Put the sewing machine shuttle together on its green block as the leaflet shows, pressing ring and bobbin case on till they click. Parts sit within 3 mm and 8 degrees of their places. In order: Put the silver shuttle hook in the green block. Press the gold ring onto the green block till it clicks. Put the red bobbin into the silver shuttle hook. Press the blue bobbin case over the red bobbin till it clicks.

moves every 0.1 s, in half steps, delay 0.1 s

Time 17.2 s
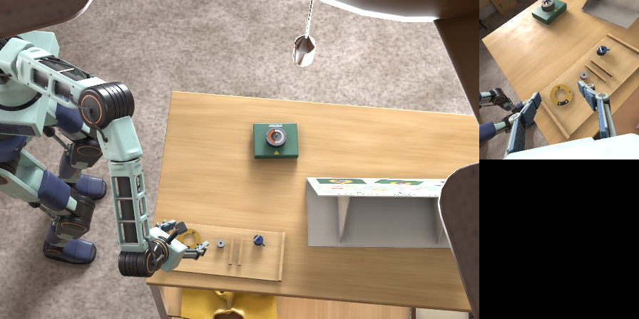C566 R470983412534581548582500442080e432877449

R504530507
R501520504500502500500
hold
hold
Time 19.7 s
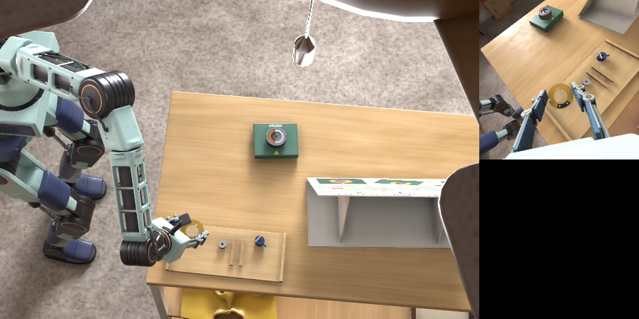C566 R474977417537581546579500438058e432870454

R539472548500540500500
R539470554500554500500e501434581
R536476551500562500500e495436589
R538480550500564500500e488438590
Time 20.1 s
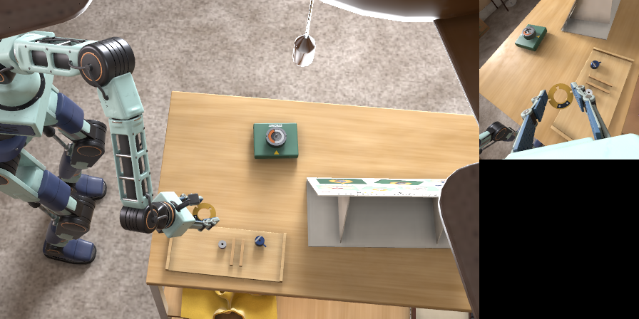C566 R482972428552581529549499413058e432856471

R538484550500564500500e485444590
R538490550501564501500
R539496551501566501500
R540498553500566500500
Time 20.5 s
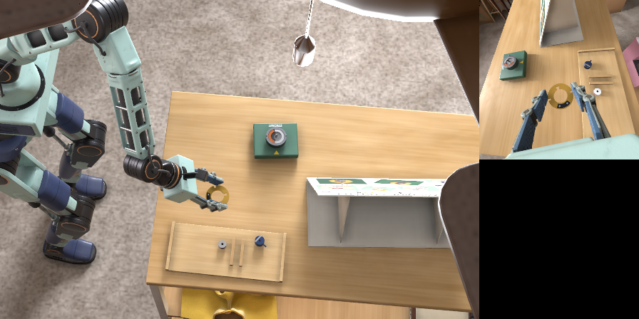C566 R491969439559581501501500400058e429846491

R540498553499566499500
R539498551499566501500
R540500553499566501500
R543500553499564499500
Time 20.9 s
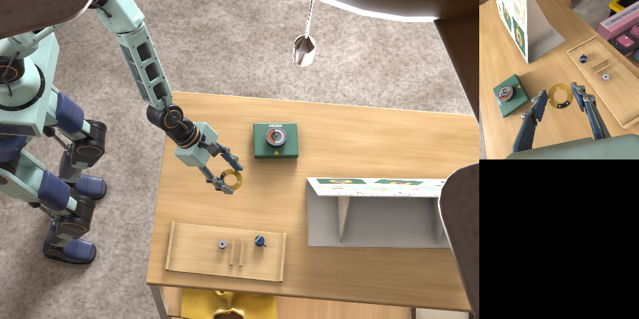C566 R499969450551581472453500412058e426843509

R543500553499566499500
R542500551500566500500
R542500551500566500500
R542500551500564500500
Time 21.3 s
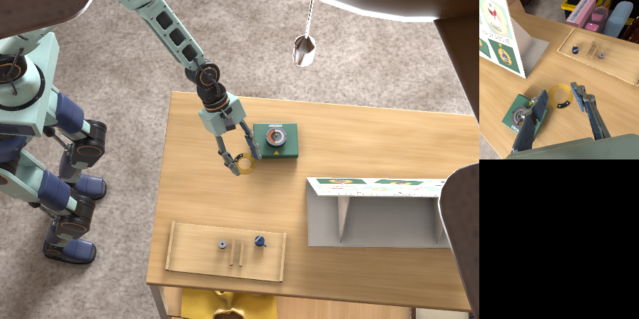C566 R509969462531581450415500447058e430850520

R542500551500564500500
R540502553500564500500
R540502553499562501500
R543504553499548501500
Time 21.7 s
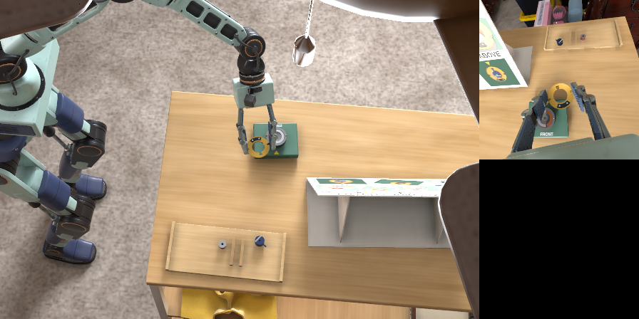C566 R518969473503581441400499493058e440868523

R547508557500532500500
R542514551500518497500
R534520540
R522518524
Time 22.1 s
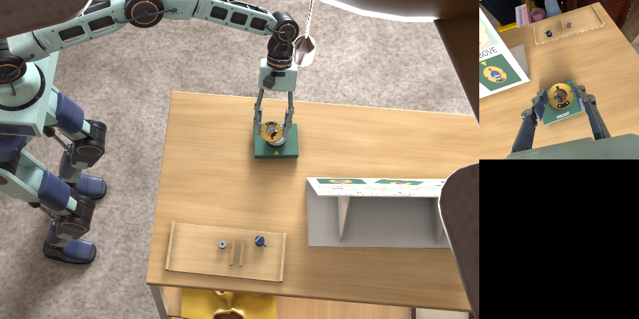C566 R527972485494581441400500510058e447889521

R512512510500500500500
R506506503
hold
hold
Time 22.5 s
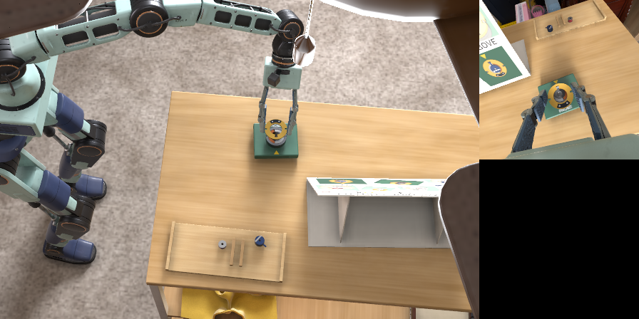C566 R528974486494581441401499510058e448894520

hold
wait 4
R502502496
R502504490
R502508487500498500500
